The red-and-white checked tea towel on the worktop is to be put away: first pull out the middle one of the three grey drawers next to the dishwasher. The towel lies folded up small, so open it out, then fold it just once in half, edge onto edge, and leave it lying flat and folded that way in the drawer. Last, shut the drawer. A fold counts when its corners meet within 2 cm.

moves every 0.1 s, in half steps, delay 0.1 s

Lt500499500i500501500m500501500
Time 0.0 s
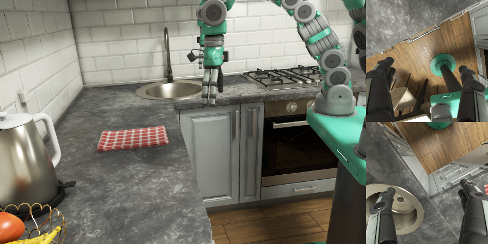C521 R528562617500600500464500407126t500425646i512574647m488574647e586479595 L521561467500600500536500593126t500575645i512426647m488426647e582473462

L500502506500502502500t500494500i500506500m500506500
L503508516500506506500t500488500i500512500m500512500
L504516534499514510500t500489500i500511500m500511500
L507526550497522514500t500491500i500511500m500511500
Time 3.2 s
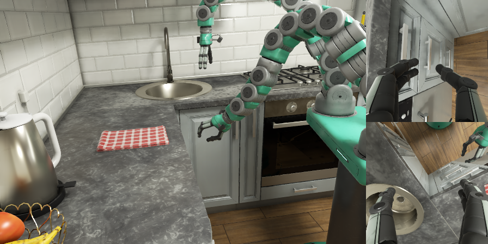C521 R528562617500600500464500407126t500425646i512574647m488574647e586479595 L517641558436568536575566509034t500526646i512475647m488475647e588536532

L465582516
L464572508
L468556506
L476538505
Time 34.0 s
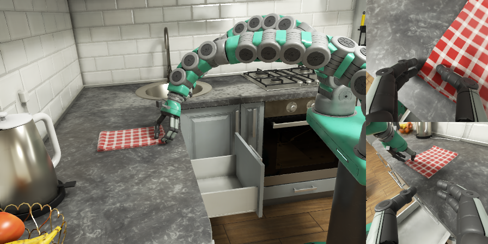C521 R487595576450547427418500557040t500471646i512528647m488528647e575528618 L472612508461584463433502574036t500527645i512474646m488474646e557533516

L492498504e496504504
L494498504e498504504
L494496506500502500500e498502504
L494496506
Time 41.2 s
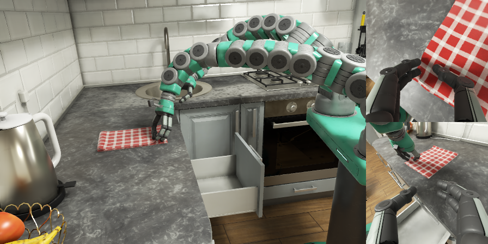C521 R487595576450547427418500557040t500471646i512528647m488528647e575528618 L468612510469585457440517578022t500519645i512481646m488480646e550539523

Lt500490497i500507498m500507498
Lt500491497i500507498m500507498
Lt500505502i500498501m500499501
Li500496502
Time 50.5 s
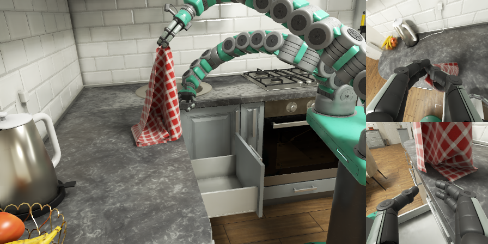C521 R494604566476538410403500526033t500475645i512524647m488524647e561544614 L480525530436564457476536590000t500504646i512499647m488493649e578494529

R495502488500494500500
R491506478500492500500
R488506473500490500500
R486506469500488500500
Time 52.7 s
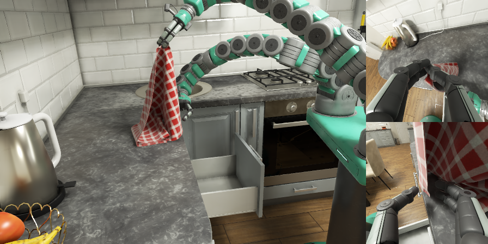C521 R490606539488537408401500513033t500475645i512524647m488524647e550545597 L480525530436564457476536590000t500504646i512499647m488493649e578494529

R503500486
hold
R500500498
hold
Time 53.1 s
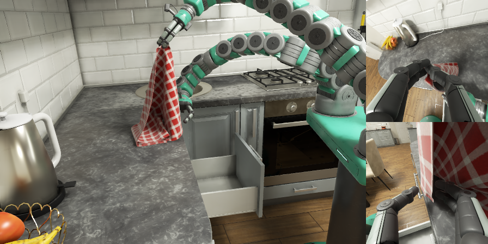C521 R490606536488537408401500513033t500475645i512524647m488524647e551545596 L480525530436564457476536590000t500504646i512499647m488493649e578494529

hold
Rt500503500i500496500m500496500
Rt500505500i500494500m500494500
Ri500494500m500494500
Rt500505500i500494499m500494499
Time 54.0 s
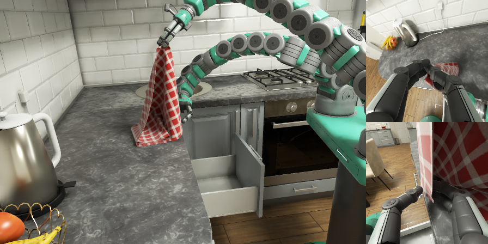C521 R490607536488537408401500513013t500484645i512514647m488514647e551545596 L480525530436564457476536590000t500504646i512499647m488493649e578494529

Rt500505500i500495500m500495500
Rt500505500i500495500m500495500
Rt500505500i500495500m500495500
Rt500505500i500495500m500495500
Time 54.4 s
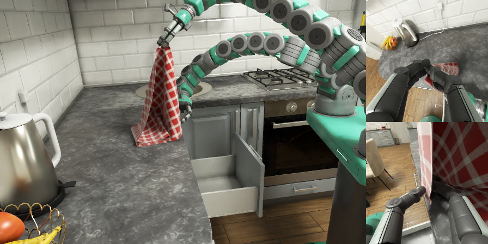C521 R490607536488537408401500513001t500490645i512508647m488508647e551545596 L480525530436564457476536590000t500504646i512499647m488493649e578494529

Rt500505500i500494500m500494500
Rt500506499i500493499m500493499
Rt500505498i500495498m500496498
Rt500510495i500491496m500492496
Rt500514494i500488495m500489495
Rt500515493i500487494m500488495
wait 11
R500496500500502502500 L500498498
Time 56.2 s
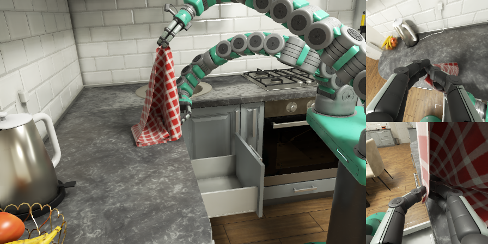C521 R490607536488537408401500513000t500491647i512506648m488506648e551545596 L480525530436564457476536590000t500504646i512499647m488493649e578494529

R500488502502502504500 L502494492500502500500
R500470508503504510500 L505484476500506502500
R499450516505508518500 L510472459500510504500
R499430522507512526500 L513460447498514504500
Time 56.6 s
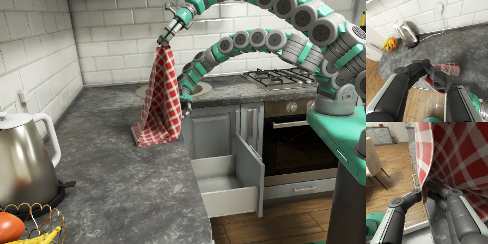C521 R490600537482538409402492517000t500491647i512506648m488506648e555538598 L481522526433563460479536591000t500504646i512498647m488493649e581487522

R497414524508514530500 L515456439498516506500
R497410524510514529500 L516454433498516506500
R497406524510514531500 L518454431498516506500t500487493
R499404522512514531500 L518456433500512504500
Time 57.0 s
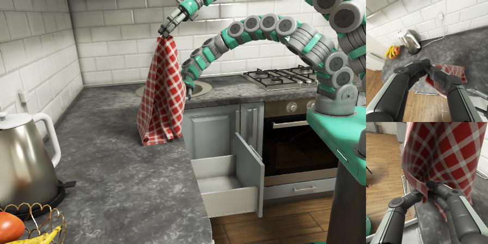C521 R489584542466538414407472524000t500492646i512506648m488505647e565526602 L483514514427559466487537592000t500504646i512498647m488493649e587477507

R499402520514516531500 L516456437500510502500
R499394516516516529500 L515460439
R501392510518514527500 L513462441500502500500
R499392510520514527500 L515460443
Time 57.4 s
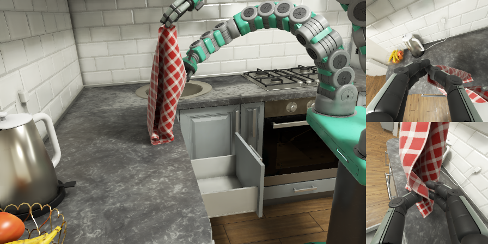C521 R489562546449536422419450530000t500492646i512506648m488504647e580512606 L487505500424558470492537592000t500504646i512498647m488494649e594469491

R499390512520516529500 L515464443498500500500
R499394510520516527500 L513466445
R500392506519516525500i500489495 L513464447498502502500
R500388504521516523500 L513464449
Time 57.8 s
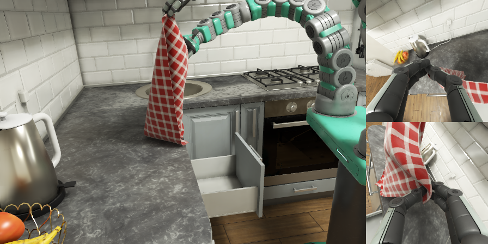C521 R488536549432535436436428529000t500492646i512506648m488504647e596493602 L490496487423557470492538592000t500504646i512498647m488494649e599463478

R500388502523516523500 L513468453
R500388498523514521500 L512470457
R500386498523514519500 L512470459e518486473
R500390496523514517500 L512470459e519486475
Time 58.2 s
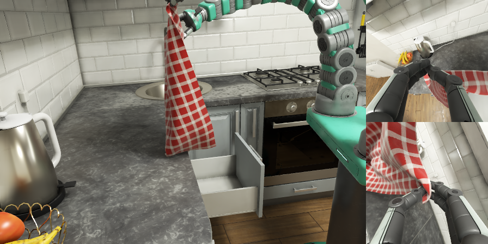C521 R488514549422534448449417522000t500492646i512506648m488504647e603481595 L493490479423557471493538592000t500504646i512498647m488494649e602461472

R500392494523514517500 L510470461498502500500
R502402494521512515500 L510470467
R502414494517510511500 L508474471
R502426492515510509500 L507476476500500502500
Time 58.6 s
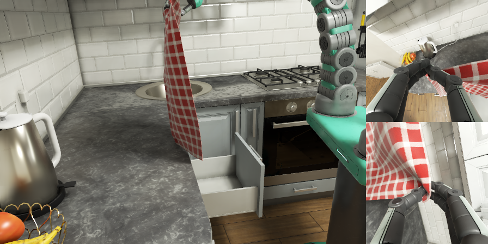C521 R488492548414532461460409512000t500492646i512506648m488504647e610468581 L495483471423556471494539592000t500504646i512498647m488494649e605458466

R502436492512508507500 L503476482
R502452494508504506500 L503482486
R500470496504502504500 L502488492
R500486498 L502494496
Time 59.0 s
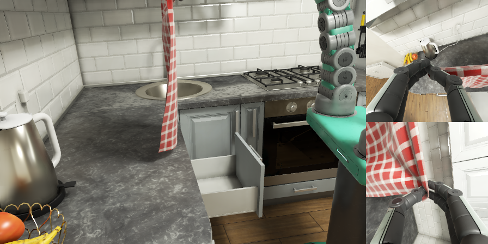C521 R488480547411531468465407507000t500492646i512506648m488504647e613462571 L496479467422556471493539592000t500504646i512498647m488494649e607457464

L500498498
R500498502
hold
L500500500500502500500
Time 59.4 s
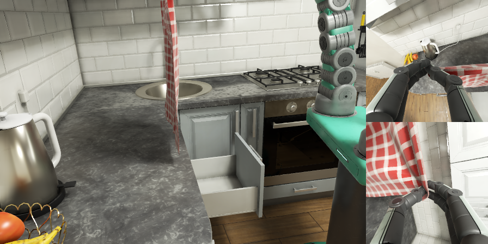C521 R488479547410531468465406506000t500492646i512506648m488504647e613461570 L496479467422556471493539592000t500504646i512499647m488494649e607457463

hold
hold
hold
hold
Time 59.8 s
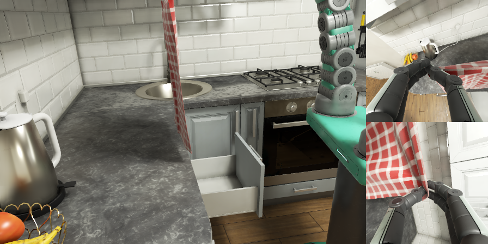C521 R488479547410531468465406506000t500492646i512506648m488504647e613461570 L496479467422556472494538592000t500504646i512499647m488494649e607457463

hold
hold
hold
hold
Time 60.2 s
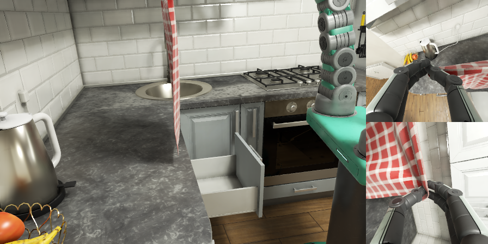C521 R488479547410531468465406506000t500492646i512506648m488504647e613461570 L496479467422556472494539592000t500504646i512499647m488494649e607457463

hold
hold
hold
hold
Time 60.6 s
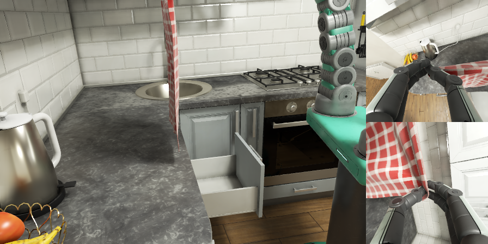C521 R488479547410531468465406506000t500492646i512506648m488504647e613461570 L496479467422556472494539592000t500504646i512499647m488494649e607457463

hold
hold
hold
hold
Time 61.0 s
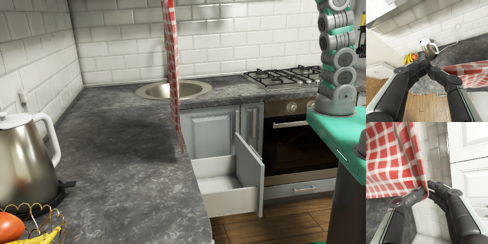C521 R488479547410531468465406506000t500492646i512506648m488504647e613461570 L496479467422556472494539592000t500504646i512499647m488494649e607457463

hold
hold
hold
hold
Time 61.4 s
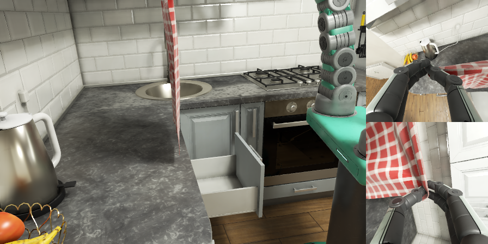C521 R488479547410531468465406506000t500492646i512506648m488504647e613461570 L496479467422556472494539592000t500504646i512499647m488494649e607457463

hold
hold
hold
hold
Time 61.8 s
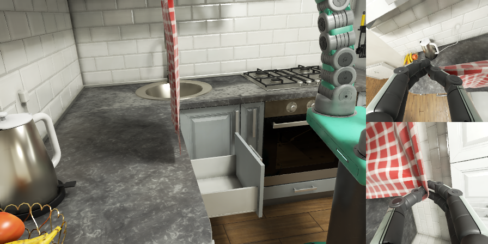C521 R488479547410531468465406506000t500492646i512506648m488504647e613461570 L496479467422556472494539592000t500504646i512499647m488494649e607457463

hold
hold
hold
hold
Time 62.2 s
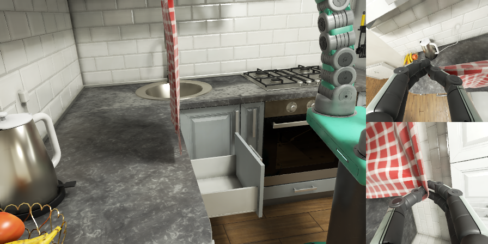C521 R488479547410531468465406506000t500492646i512506648m488504647e613461570 L496479467422556472494539592000t500504646i512499647m488494649e607457463

hold
hold
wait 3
R496508500502502502500 L498506500500498500500
R494516498504504504500 L494516500
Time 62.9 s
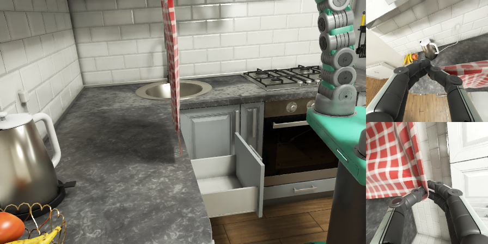C521 R487479547410530469466406506000t500492646i512506648m488504647e613461570 L496479467422556471494538592000t500504646i512499647m488494649e607457463

R488530497506504506500 L486530499498494500500
R480540495507504510500 L480538497498492500500
R468540496507506510500 L468542498500494502500
R460538494506504508500 L460540494500496502500
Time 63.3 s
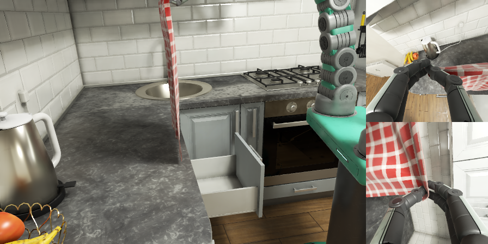C521 R483486546407526473472404503000t500492646i512506648m488504647e611465570 L492486466423555468489539591000t500504646i512499647m488494649e603460465

R450538493502502506500 L450536493
R440534493500502506500 L440530493498500502500
R431530492500502506500 L434528494
R427530492498500504500 L429528492500500504500
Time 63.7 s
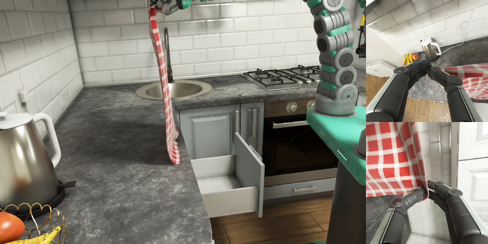C521 R472493545406524474475403502000t500492646i512506648m488504647e602470570 L481493465423554466488540591000t500504646i512499647m488494649e595464467

R427530492498500504500 L427532490
R425542490498500504500 L425540490498500504500
R425552492 L423554492
R425564490500502504500 L425562490498500506500
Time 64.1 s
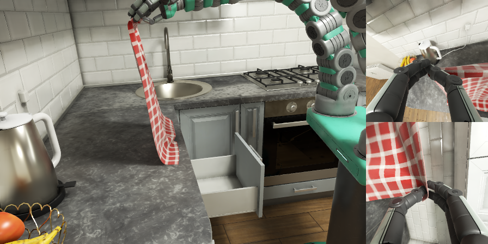C521 R456500543406521474477403503000t500492646i512506648m488504647e587479569 L465500463422553466487540591000t500504646i512499647m488494649e582471470

R423572490500502504500 L423572492
R423572492498500504500 L425574490498498504500
R425576492498500504500 L425574492498498504500
R425576492e432590462 L427574490498500506500e437560514
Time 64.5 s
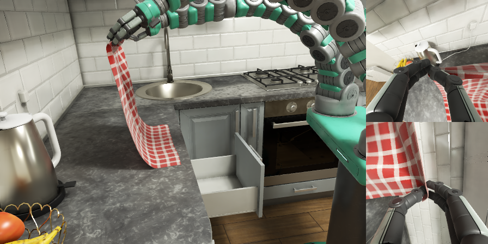C521 R440515541406519473479402503000t500492646i512506648m488504647e570494566 L449516461422551465486540590000t500504646i512499647m488494649e568483473

R431574490500502504500e435586456 L429574492e439562512
R433574490e435586458 L432572494e439566516
R438568494e440582463 L438572494500500502500e441570517
R439568491e440576473 L439570491
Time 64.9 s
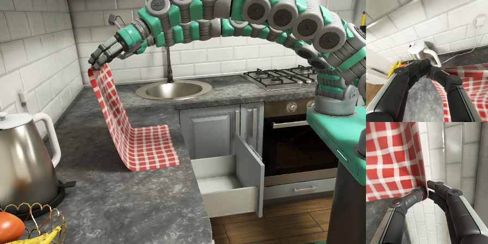C521 R425532539405518474480402503000t500492646i512506648m488504647e556513557 L434531459421549465485540590000t500504646i512499647m488494649e554498477

R439572491e441576481 L440576493
R440578493e439586485 L438572494500498502500
R442574495 L442576493
R444576495500500500500 L444576493
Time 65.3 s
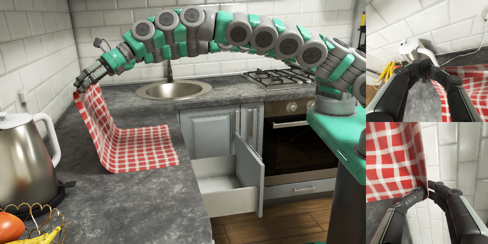C521 R412547537405518474480402503000t500492646i512506648m488504647e543530553 L421548457421550464484540590000t500504646i512499647m488494649e541514480

R458572496500500498500 L458572494500500500500
R478572497502500494500 L476568497502498500500
R504556502502500492500 L504560500502498498500e500532508
R530550504503500488500 L530554502502498496500
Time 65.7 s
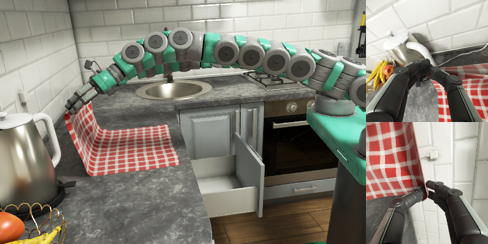C521 R405563537406522474477403502000t500492646i512506648m488504647e534545552 L414563456422550463483540590000t500504646i512499647m488494649e532529481

R559540509503500486500 L556540507504498494500
R579534509503500486500 L577534510506498492500
R587528509503500486500 L585528511505498490500
R587526507505500484500e564440524 L585528511505498488500e562480496
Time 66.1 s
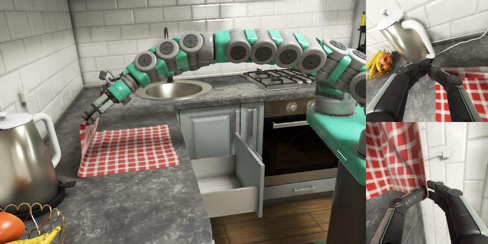C521 R418571539408530475469405501000t500492646i512506648m488504647e542539552 L427571458424554464484538591000t500504646i512499647m488494649e541526482

R586530505505500482500e560448533 L583528509505498488500e560488495
R583534507505500482500 L579530507505496488500e556494493
R575532508505500484500 L571534508505496488500
R564530506505500484500 L560536507507494488500e530488472
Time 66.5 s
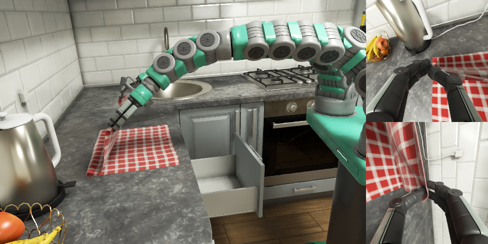C521 R436579540412541476458409498000t500492646i512506648m488504647e555529559 L444578460430562466486535593000t500504646i512499647m488494649e554524481

R554534507505500484500 L554538505507494488500e515476453
R558540507505498482500 L556538505507494488500e511472441
R563546510505498480500 L560542507507494488500e507472440
R567548510505500478500 L564544504507492486500e503472446
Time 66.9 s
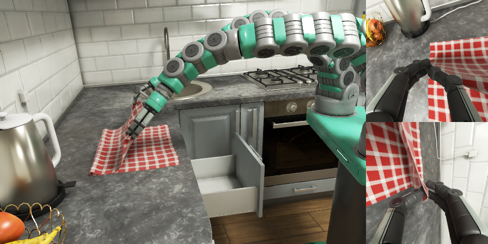C521 R450588542418553478447415494000t500492646i512506648m488504647e561519568 L458589463437570467485531594000t500504646i512499647m488494648e560520469

R565548510505500478500 L564544502509492485500e501474456
R551538509505500482500 L552538499507494488500e500480470
R537530508503498488500 L538528498505496490500e499484482
R518514505502498492500 L522518495e498490492
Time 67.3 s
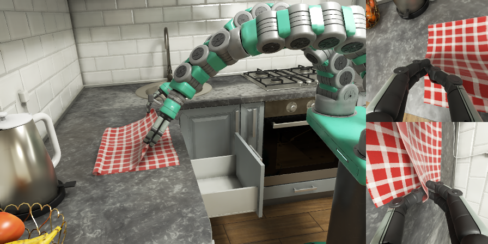C521 R461596543425562480438422492000t500492646i512506648m488504647e562515568 L468596464443575468483528595000t500504646i512499647m488494648e560517463

R508506502 L508506496502498496500e498496496
R502502498500500498500
hold
hold
